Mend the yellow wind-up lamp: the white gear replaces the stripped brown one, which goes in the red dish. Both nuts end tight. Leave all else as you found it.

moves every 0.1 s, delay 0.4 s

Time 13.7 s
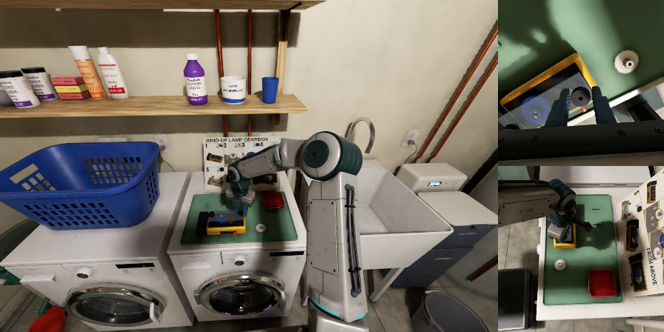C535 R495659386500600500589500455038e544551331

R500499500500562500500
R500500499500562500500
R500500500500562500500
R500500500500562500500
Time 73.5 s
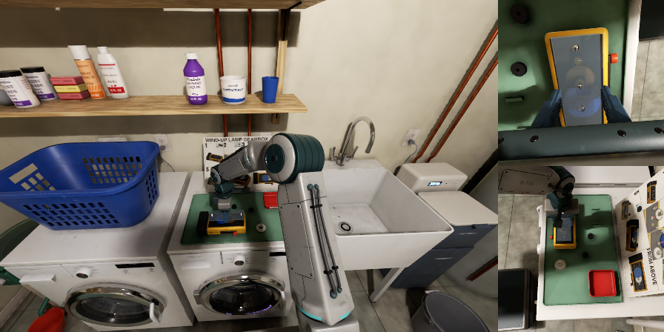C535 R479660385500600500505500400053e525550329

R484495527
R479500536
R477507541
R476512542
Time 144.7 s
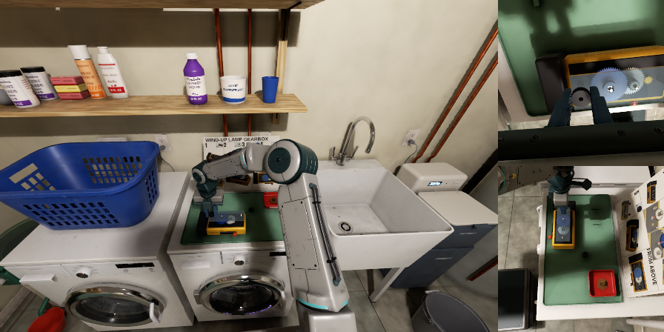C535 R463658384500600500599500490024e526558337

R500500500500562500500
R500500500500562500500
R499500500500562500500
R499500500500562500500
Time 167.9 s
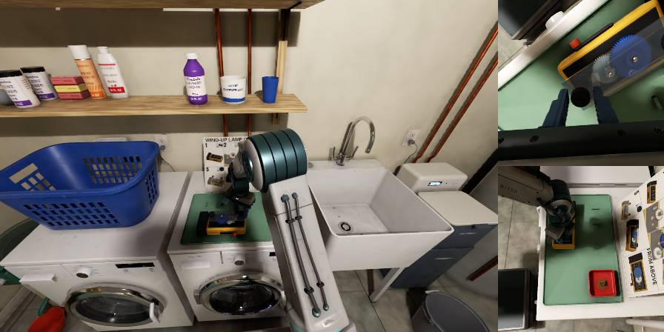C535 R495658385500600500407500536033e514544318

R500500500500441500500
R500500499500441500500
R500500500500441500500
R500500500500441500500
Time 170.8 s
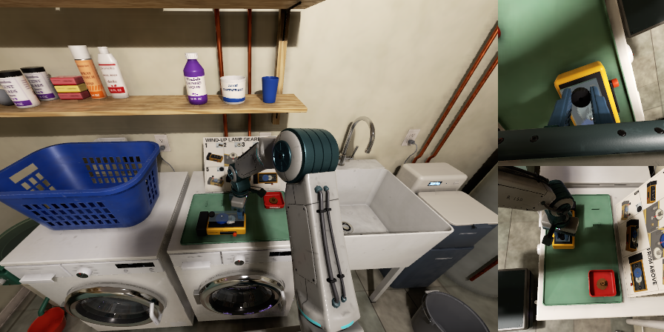C535 R495658384500600500466500406024e528545323

R500499501500562500500
R500499500500561500500
R499499500500561500500
R499499500500562500500
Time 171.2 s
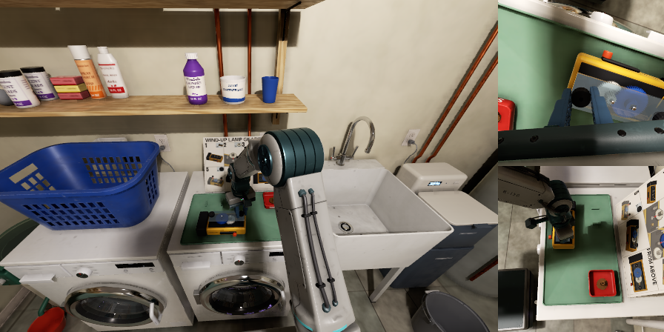C535 R495658384500600500405500468024e520544321

R499499500500562500500
R499499500500562500500
R499499500500562500500
R499499500500562500500
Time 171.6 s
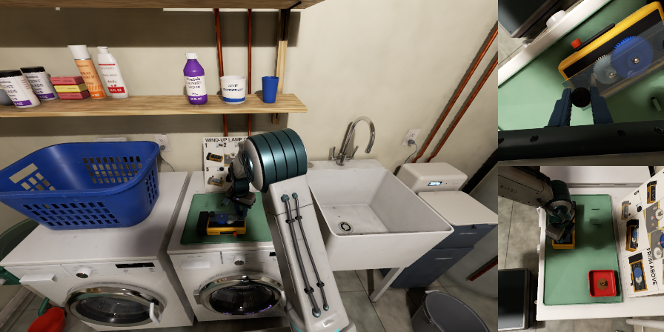C535 R495658384500600500416500554024e513544318

R499499500500562500500
R499499499500558501500
R499499499500537501500
hold
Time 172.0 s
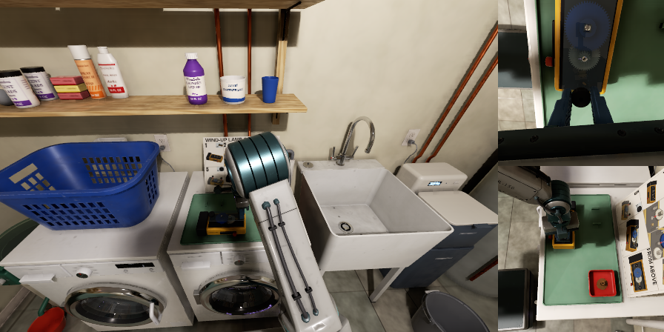C535 R495658385500600500490500600024e505545316

hold
hold
R499499500500491500514
R499499500500480500509
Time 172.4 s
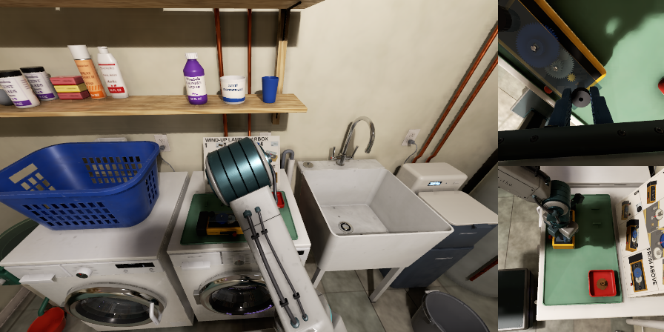C535 R495658385500600500563500578024e498547313

R501500499500463500500
R501501499499448500500
R501500500500440500500
R501500500500438500500
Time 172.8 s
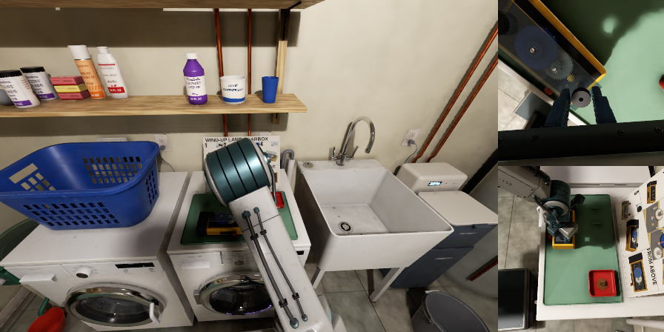C535 R494658385500600500557499582036e500547314

R501500500500438500500
R500500500500438500500
R500500500500438500500
R500500500500438500500
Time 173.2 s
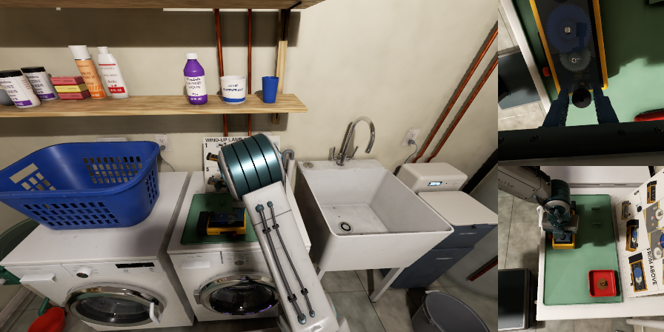C535 R495658385500600500497500600033e505545315

R501500500500438500500
R500499500500438500500
R500499500500438500500
R500500500500438500500
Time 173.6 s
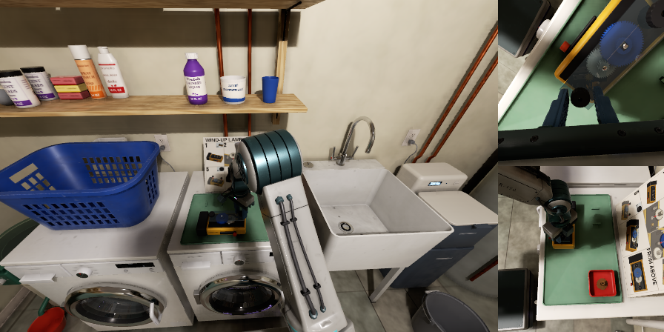C535 R495658385500600500419500559033e513544318

R501501500500438500500
R501500500500438500500
R500500500500439500500
R500500500500439500500
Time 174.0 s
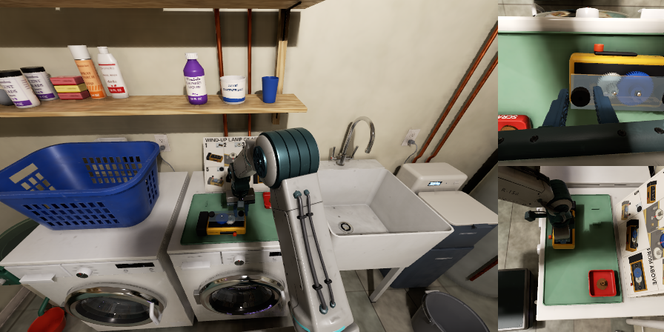C535 R495658385500600500404500474033e520544320

R500500500500438500500
R500500500500438500500
R500500500500438500500
R500500500500438500500
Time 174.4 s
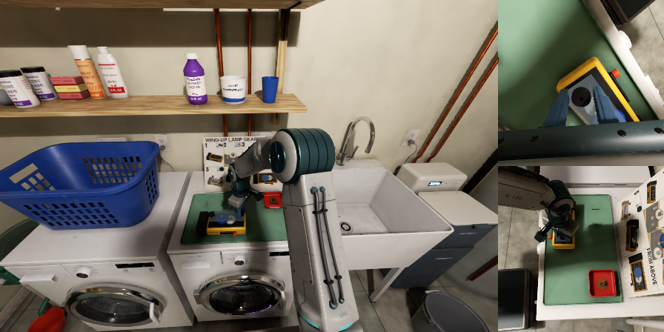C535 R495658385500600500471500404033e529545324

R501500499500438500500
R501500500500442500500
R500501500500463500500
hold
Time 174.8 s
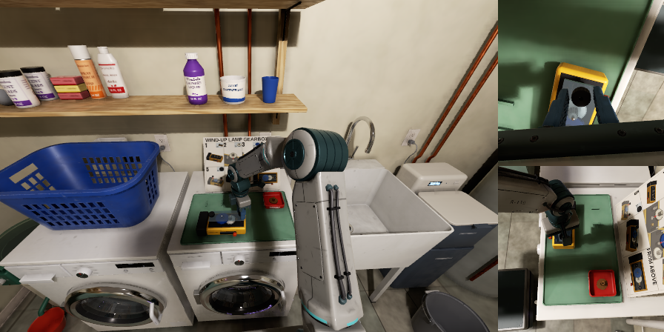C535 R495658385500600500557500418033e537547327

hold
hold
R501500500500508500481
R500500500500519500500
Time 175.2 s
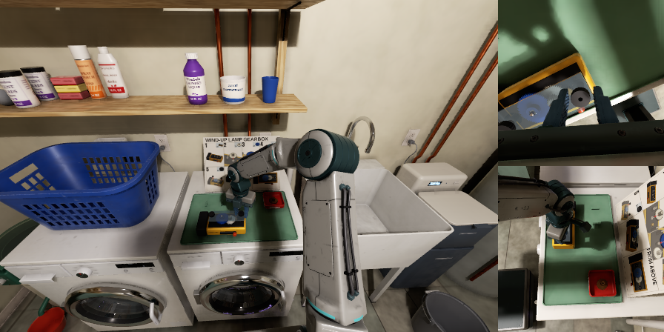C535 R495658385500600500595500469033e541549329

R500499500500537500500
R500499500500553500500
R500499500501561500500
R499499500500562500500
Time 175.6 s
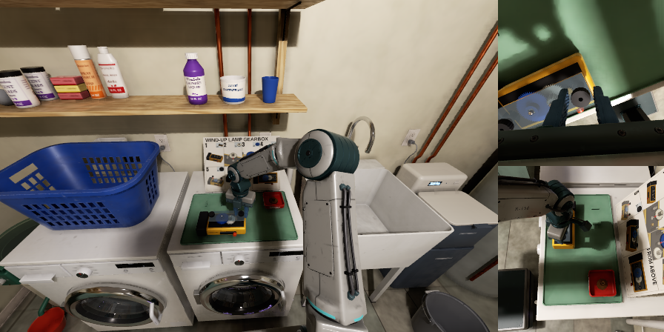C535 R495658385500600500593500464024e541549329

R499499500500562500500
R499499500500562500500
R499499500500562500500
R499499500500561500500
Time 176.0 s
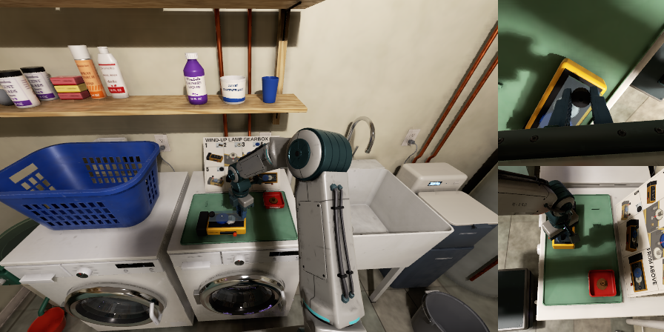C535 R495658385500600500553500415024e535547326

R499499500500561500500
R499499500500562500500
R499499500500562500500
R499499500500562500500
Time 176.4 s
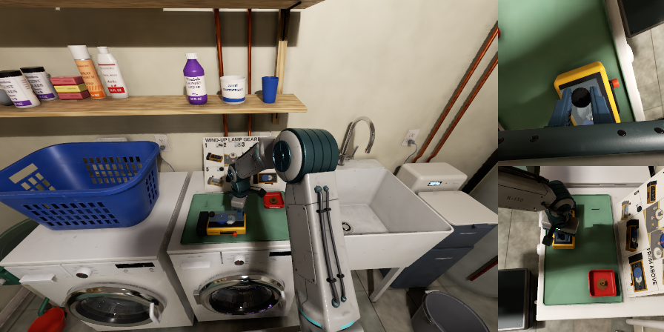C535 R495659384500600500466500406024e528545323

R499499500500562500500
R499499500500562500500
R499499500500562500500
R499499500500562500500
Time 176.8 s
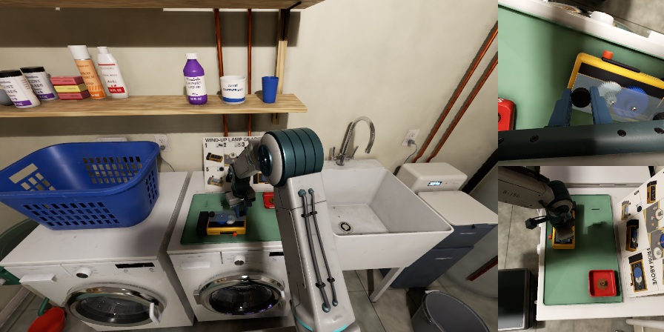C535 R495659384500600500402500479024e518544320

R499499500500562500500
R499499500500562500500
R499499500500562501500
R499499500500562501500
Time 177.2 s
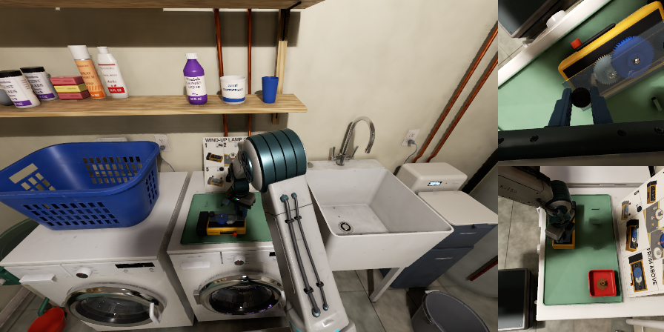C535 R495659384500600500423500563024e511544317

R499499500500561500500
R499499500500558500500
R499499500500537500500
R500499500500514500500
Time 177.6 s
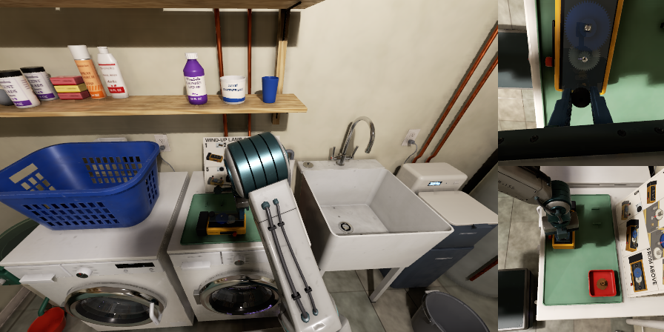C535 R495659384500600500490500600024e505545316

hold
hold
R500499500500492500515
R500499499500481500509
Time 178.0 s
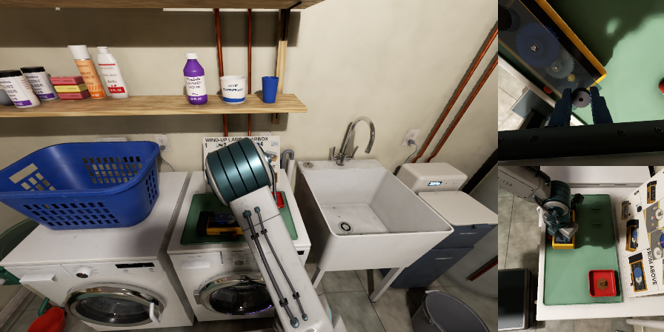C535 R495659385500600500563500578024e498547313

R500499499500464500500
R500500500500450500500
R501500500500443500500
R501500500500441500500
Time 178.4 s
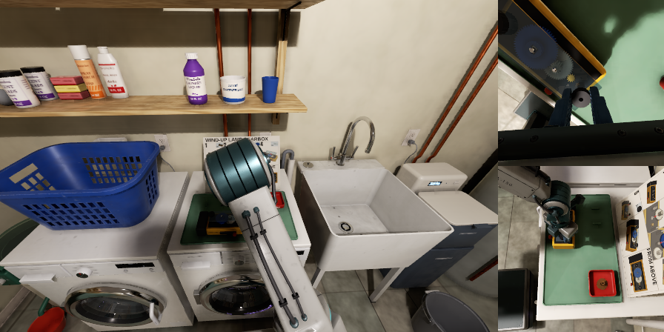C535 R495659385500600500557500582038e500547314

R500500500500441500500
R500500500500441500500
R500500500500441500500
R501500500500442500500
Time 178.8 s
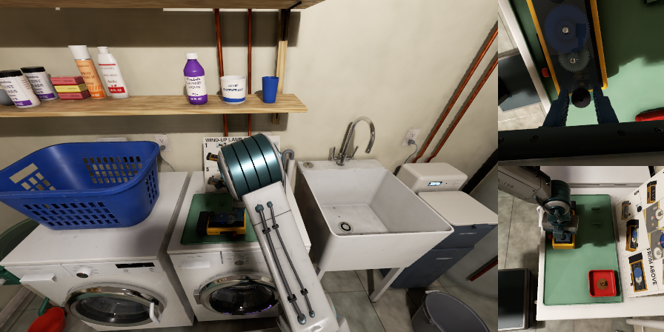C535 R495658385500600500499500600033e505545315

R501500500500442500500
R500500500500441500500
R500499500500441500500
R500499500500441500500
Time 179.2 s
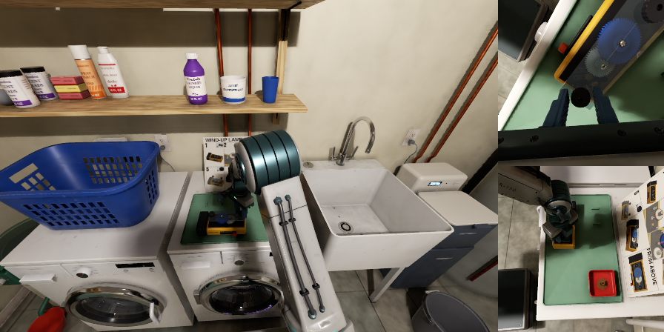C535 R495658384500600500424500565033e512544318

R500500500500442500500
R500500500500442500500
R501500500500441500500
R501500500500441500500
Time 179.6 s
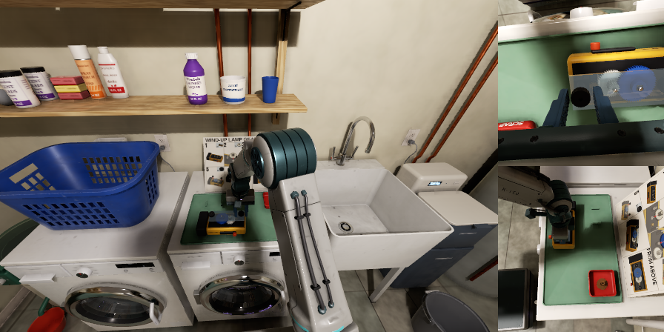C535 R495658385500600500401500485033e519544320

R500501500500441500500
R500501500500442500500
R500500500500442500500
R501499499500441500500
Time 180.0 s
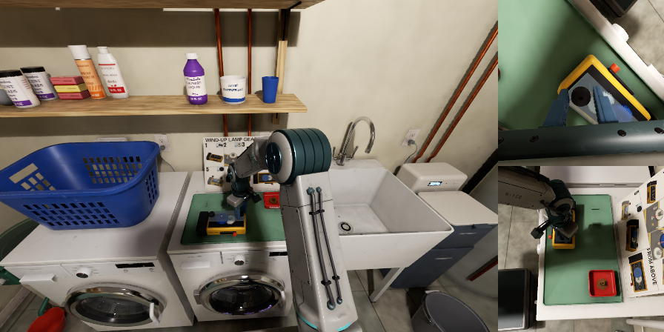C535 R495658385500600500446500416033e526545323

R500500500500441500500
R500501500500441500500
R500500500500442500500
R501500499500446500500
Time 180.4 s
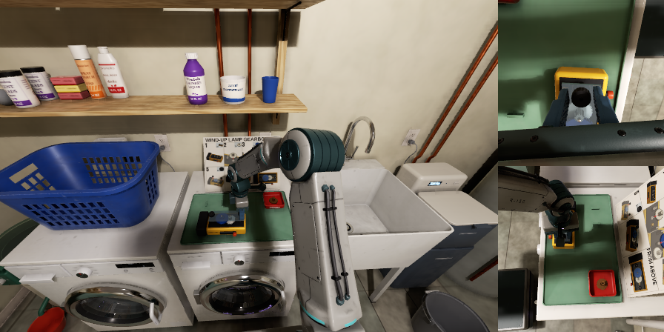C535 R495658385500600500528500404033e533546326

R500500500500465500500
R500500500500486500500
hold
hold
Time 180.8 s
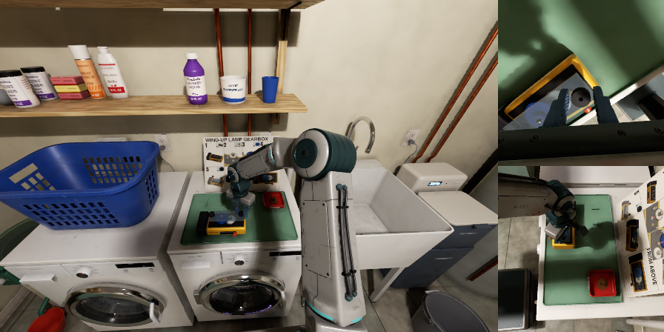C535 R495658385500600500591500458033e540549329

R500500500500509500481
R500500500500520500500
R500500500500537500500
R500500500500552500500
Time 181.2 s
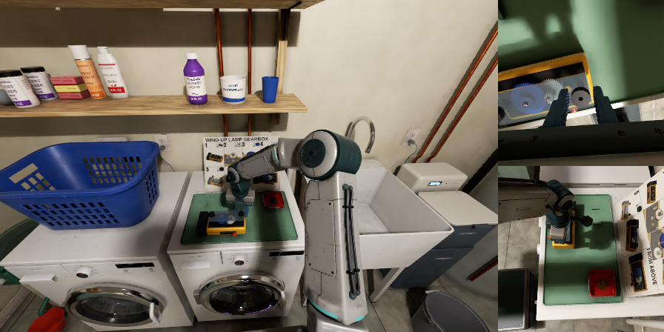C535 R495658385500600500599500488033e543550330

R500500500500560500500
R500500500500562500500
R500500500500562500500
R500500500500562500500
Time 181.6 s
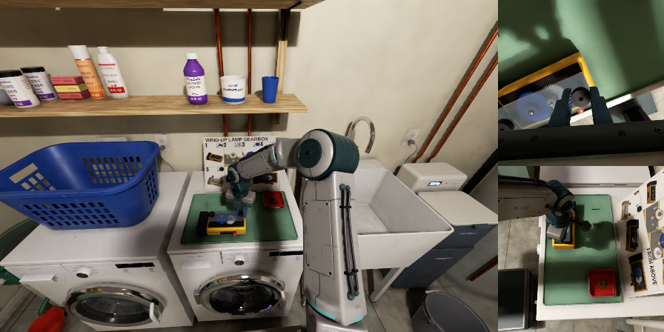C535 R495658385500600500592500461024e541549329

R500500500500562500500
R500500500500561500500
R500500500500561500500
R500500500500562500500
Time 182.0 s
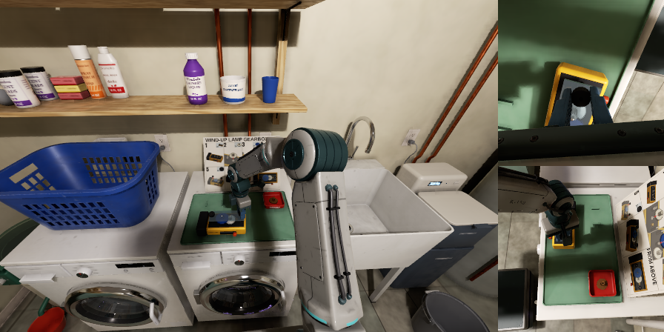C535 R495658385500600500528500404024e533546325

R500501500500562500500
R500501500500562500500
R500501500500562500500
R500501500500561500500
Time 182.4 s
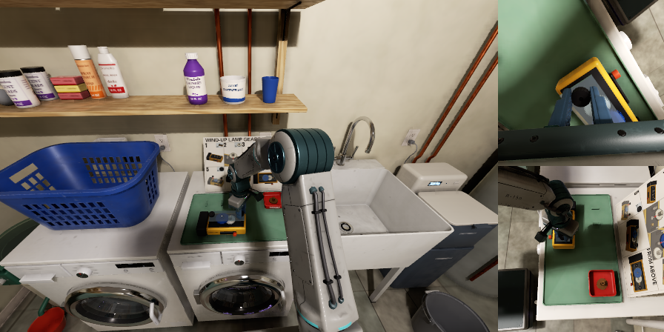C535 R495659385500600500443500418024e525544323

R499501500500561500500
R499501500500558501500
R499501500500537501500
R499501500500514500500
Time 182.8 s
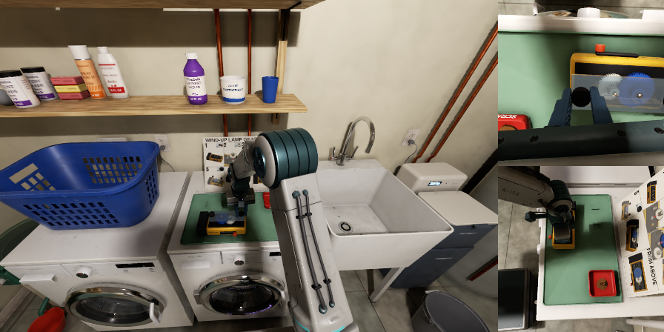C535 R495659385500600500400500505024e516544319

hold
hold
R499501500500507500500
R499501500500516500500
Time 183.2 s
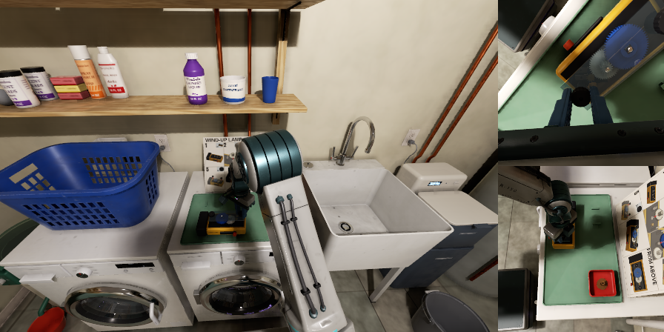C535 R495659385500600500423500564024e512544318

R499501500500520500500
R499501500500520500500
R499501500500520500500
R499501500500520500500
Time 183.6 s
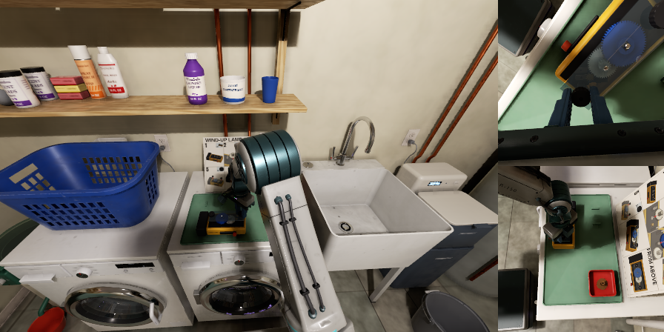C535 R495659385500600500428501569024e511545318

R499501500500520500500
R499501500500519500500
R499501500500514500500
R499501500500510500500
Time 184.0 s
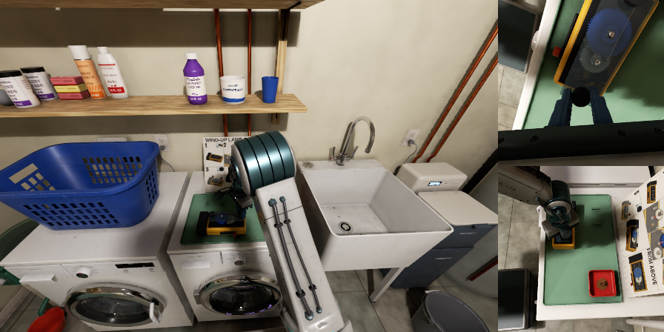C535 R495659385500600500454501589024e508545317

R499501500500507500500
R499501500500507500500
R499501500500507500500
R499501500500506500500
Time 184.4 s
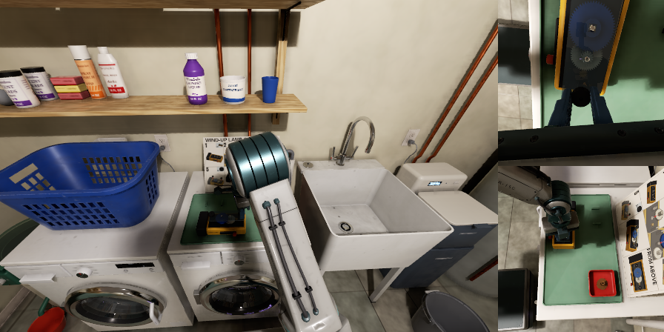C535 R495659385500600500475500597024e506545316

R500500500500498500500
hold
hold
hold
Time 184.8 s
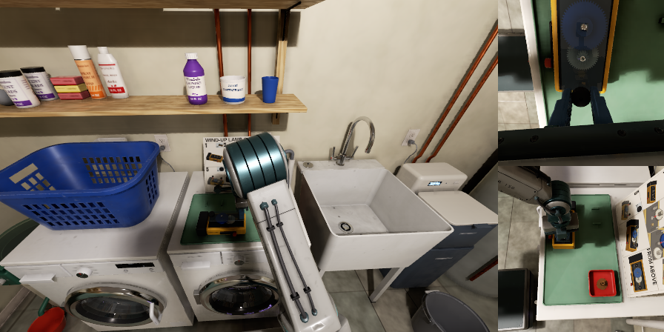C535 R495659385500600500486500599024e505545316

hold
R499500500500508500500
R499501500500516500500
R498501500501520500500
R498501500501520500500
